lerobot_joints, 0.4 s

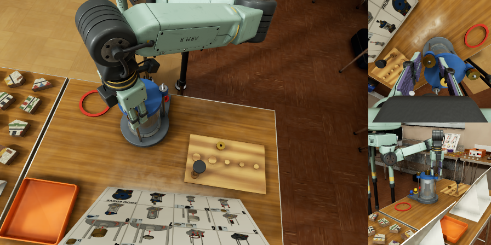R joints -60 103 68 110 70 106 168, 651 23 987, 0 1 -100, -68 -73 -1, 40. Torso joints 613. Base. Camera 883 134 1457, -43 4 -90, -8 99 8
{"j1.pos": -60.0, "j2.pos": 102.7, "j3.pos": 67.8, "j4.pos": 110.2, "j5.pos": 70.0, "j6.pos": 106.0, "j7.pos": 167.6, "grip.pos": 33, "t1.pos": 613.2, "forward.pos": 0.0, "left.pos": 0.0, "turn_left.pos": 0.0}

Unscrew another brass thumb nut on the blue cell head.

{"j1.pos": -60.0, "j2.pos": 102.2, "j3.pos": 68.2, "j4.pos": 110.6, "j5.pos": 70.6, "j6.pos": 105.7, "j7.pos": 168.1, "grip.pos": 33, "t1.pos": 613.2, "forward.pos": -0.1, "left.pos": 0.0, "turn_left.pos": 0.0}
